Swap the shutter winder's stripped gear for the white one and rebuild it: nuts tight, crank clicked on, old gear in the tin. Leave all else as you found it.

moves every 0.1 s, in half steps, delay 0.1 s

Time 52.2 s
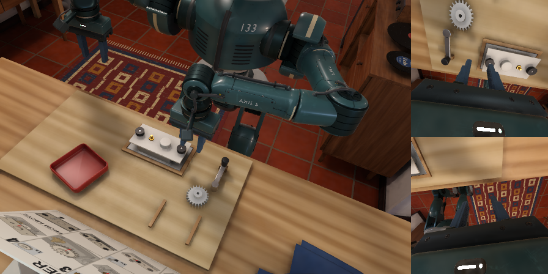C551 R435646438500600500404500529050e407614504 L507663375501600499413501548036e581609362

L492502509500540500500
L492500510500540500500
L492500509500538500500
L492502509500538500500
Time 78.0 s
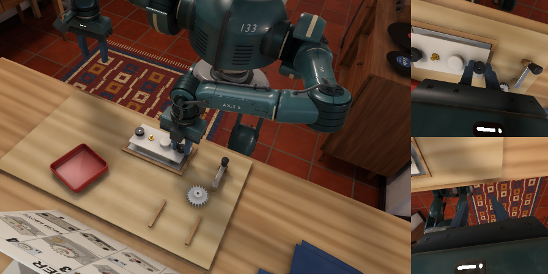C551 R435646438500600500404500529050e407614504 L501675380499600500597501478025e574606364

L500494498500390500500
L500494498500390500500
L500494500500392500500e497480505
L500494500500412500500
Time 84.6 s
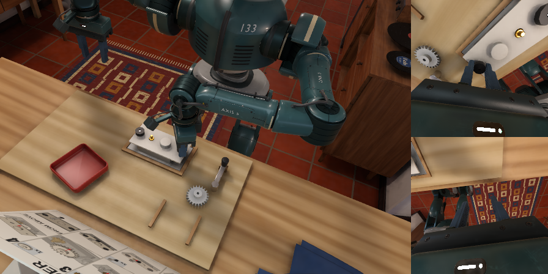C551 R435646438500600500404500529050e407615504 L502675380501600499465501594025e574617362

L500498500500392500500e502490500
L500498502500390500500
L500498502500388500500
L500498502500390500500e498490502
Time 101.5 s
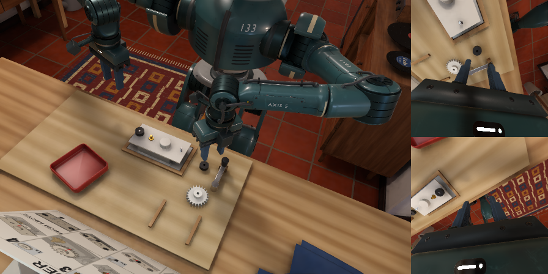C551 R453652416500600501430500571041e409596476 L522665370499600499591501541039e597601365

R539510451498532500500 L515488495500540500503
R538512449498530500500e526472436 L515488497500540500500
R538514449500530500497 L515488497500540500500
R537512451500530500500 L513488495500538500500
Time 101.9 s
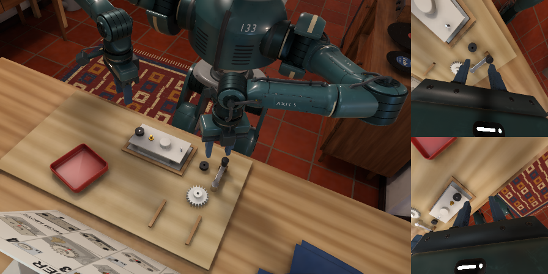C551 R461655405500600500448500585038e414591463 L526662370499600500599501513042e601602365

R537512451498532500500 L513486495500538498500e514496503
R537514451498532500500 L514486493500540498500e511492504
R536520455500530500500 L516486493500540500503
R528536467500526500500 L518486494500538500500
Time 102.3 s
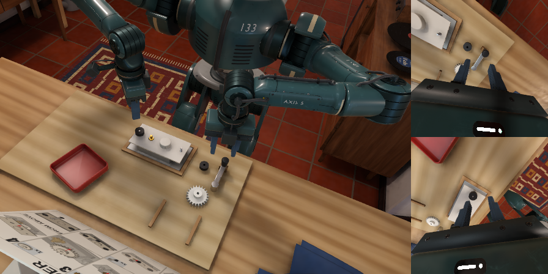C551 R469658395500600500469500595038e421588450 L529660368499600500599501484045e604601366

R514550481500524500497 L515486495500536500500
R506548493498518500497 L511488498500532500500
R500534498498512500500 L507494497500524500500
R500518502 L504496499
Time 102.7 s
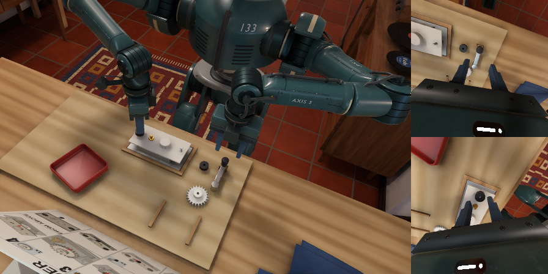C551 R471667392500600500482500598035e423591445 L531657368499600500592501462045e607602366

hold
hold
hold
hold
R500506500500508500500
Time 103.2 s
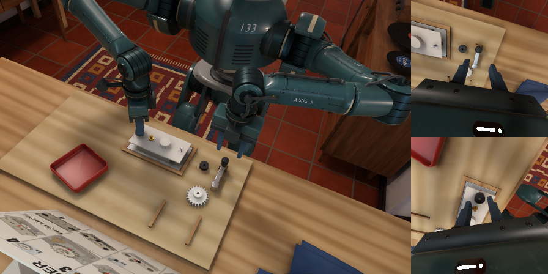C551 R471668393500600500483500599035e422591445 L531657368499600500592501461045e607602366

R498514500500516500500
R498522502500524500500
R500526502500530500500
R500522502500528500500
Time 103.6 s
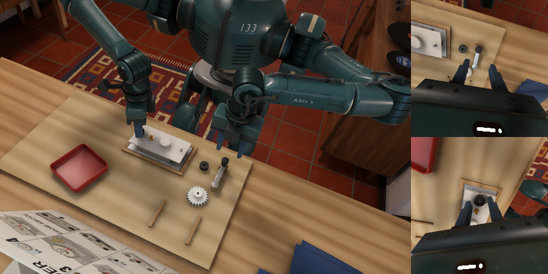C551 R471672393500600500499500600035e422592444 L531657368499600500592501461045e607602366

R500516500500520500500
R500508500500510500500
R500504500500504500500
hold
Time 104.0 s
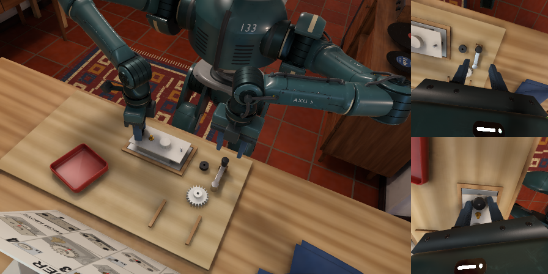C551 R471674393500600500509500600035e423593443 L531657368499600500592501461045e607602366

hold
R500500500500500500465
hold
hold
hold
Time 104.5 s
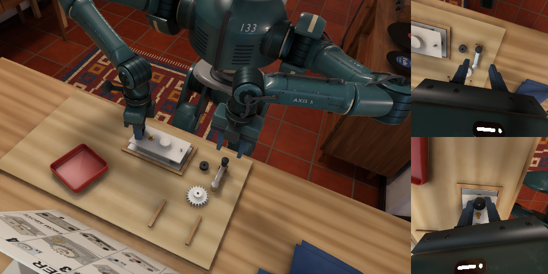C551 R471674393500600500509500600026e423593443 L531657368499600500592501461045e607602366

hold
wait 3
R500500500500480500500
R500500500500456500500
R500500500500432500500e496506501
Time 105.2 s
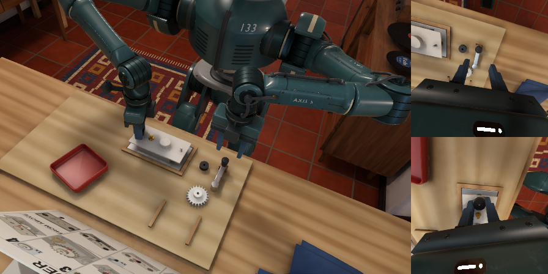C551 R471674393500600500500500600026e422594443 L531657368499600500592501461045e607602366

R500500500500414500500
R500500500500404500500
R500500500500404500500
R500500500500404500500
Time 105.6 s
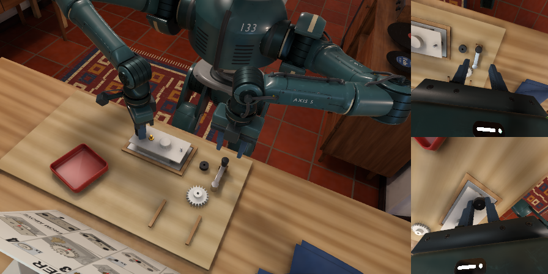C551 R471674393500600500441500581026e421596444 L531657368499600500592501461045e607602366

R500500498500404500500e496510499
R500500498500402500500
R500500498500404500500
R500500498500404500500
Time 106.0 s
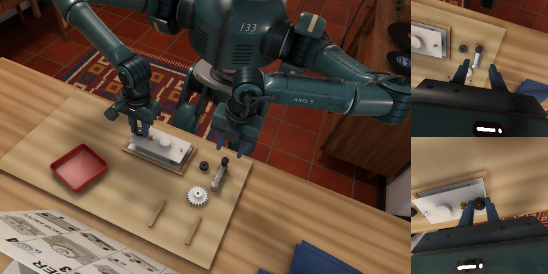C551 R471674393500600500403500523026e419599444 L531657368499600500592501461045e607602366

R502500498500404500500e498508500
R502500498500404500500
R502500498500404500500
R502500498500402500500
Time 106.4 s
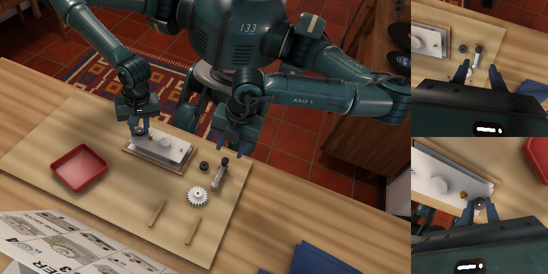C551 R471674393500600500411500455026e419602444 L531657368499600500592501461045e607602366

R502500498500402500500e498506498
R502500498500404500500
R504500501500404500500
R504500501500404500500
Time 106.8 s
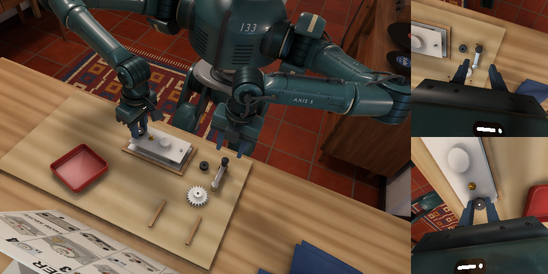C551 R471674393500600500462500407026e418604444 L531657368499600500592501461045e607602366

R504502501500404500500
R504502501500402500500e500506498
R504502501500402500500
R504500501500402500500
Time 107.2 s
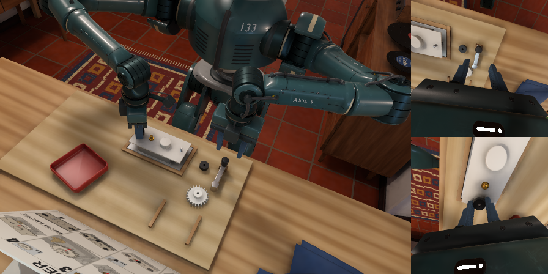C551 R471674393500600500531500405026e417606444 L531657368499600500592501461045e607602366

R504500501500402500500
R504500501500404500500e500502498
R504500501500404500500
R504500501500402500500
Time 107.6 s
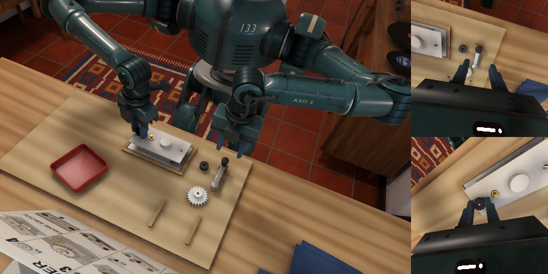C551 R471674393500600500585500448026e417607443 L531657368499600500592501461045e607602366

R504500501500402500500
R502500502500404500500
R502500502500408500500e498504502
R502500502500422500500
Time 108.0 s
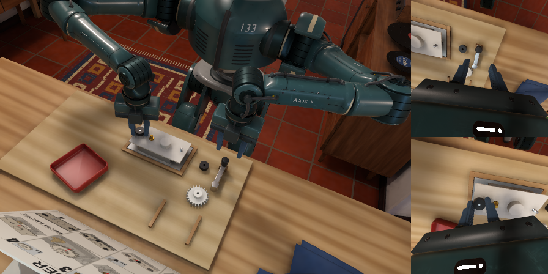C551 R471674393500600500599500516026e417609443 L531657368499600500592501461045e607602366

R502500502500442500500
R502500502500468500500
hold
hold
